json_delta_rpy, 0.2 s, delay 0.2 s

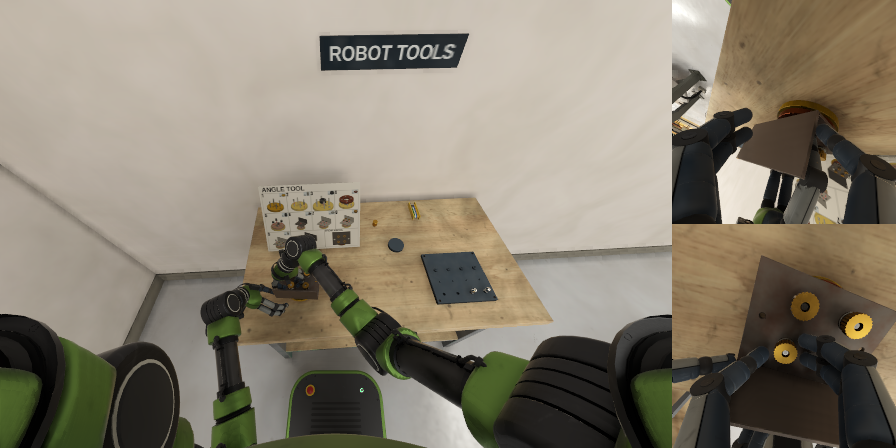R 456 175 73, 0 0 -100, 38 -92 0, 32, tips 0 -25 146, 12 24 146, -12 24 147. L 393 210 87, 17 -61 -77, 76 58 -29, 70, tips 0 44 145, 12 -42 146, -12 -42 146. Base. Head 0 52. Camera 108 2 887, 62 0 -78, 0 -100 0

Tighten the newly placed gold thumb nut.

{"right": {"grip": 0.14, "thumb": {"thumb_x": 0.0, "thumb_y": 2.9, "thumb_z": 0.0}, "index": {"index_x": 0.0, "index_y": -2.5, "index_z": 0.0}, "middle": {"middle_x": 0.0, "middle_y": -3.3, "middle_z": 0.0}}}
